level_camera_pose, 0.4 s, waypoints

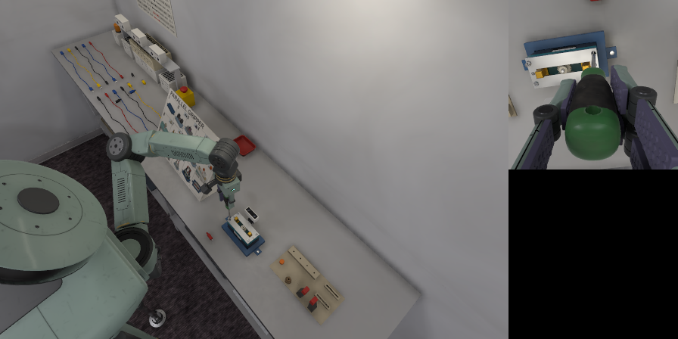R -63 870 509, 0 100 0, -53 0 85, 30. Base. Camera 1094, 2 81 59, 100 -3 0
R484718377500600500447500585030 B500500500

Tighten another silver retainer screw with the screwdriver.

R484717377500600500501500600000
